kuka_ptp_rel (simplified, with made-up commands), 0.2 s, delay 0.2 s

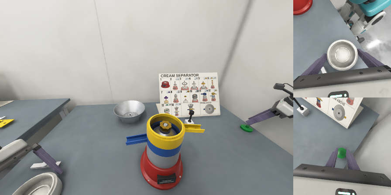R joints 106 66 -110 42 -59 76 -59, 551 -604 843, 39 23 -89, 51 -86 0, 34. L joints 91 91 -90 117 -63 88 -84, 302 328 808, -15 -42 -89, -94 35 0, 128. Torso joints 210. Base. Camera 161 -5 1208, 89 -5 -46, -5 -100 0

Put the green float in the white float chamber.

L: PTP_REL {A1 -0.03, A2 -0.03, A3 -0.04, A4 -0.06, A5 0.01, A6 -0.03, A7 -0.09}
L: GRIP(110.0)
